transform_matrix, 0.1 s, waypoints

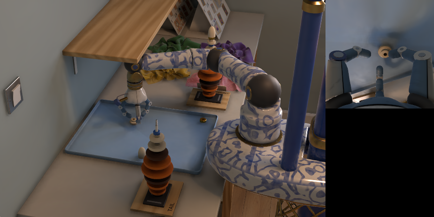R 563 -127 30, -1 0 -100, 50 -87 -1, 44, tips 0 -30 132, 26 15 133, -26 15 132. Base. Camera -99 1492 1184, 27 -80 -54, -95 -32 -1
matrix: 0.867 0.498 -0.014 0.563 0.498 -0.867 0.002 -0.127 -0.011 -0.009 -1.000 0.030; gripper: 0.044; thumb: 0.000 -0.030 0.132; index: 0.026 0.015 0.133; middle: -0.026 0.015 0.132
base: 0.000 0.000 0.000

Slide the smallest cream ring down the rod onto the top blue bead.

matrix: 0.867 0.499 0.000 0.573 0.499 -0.867 0.002 -0.128 0.001 -0.002 -1.000 0.030
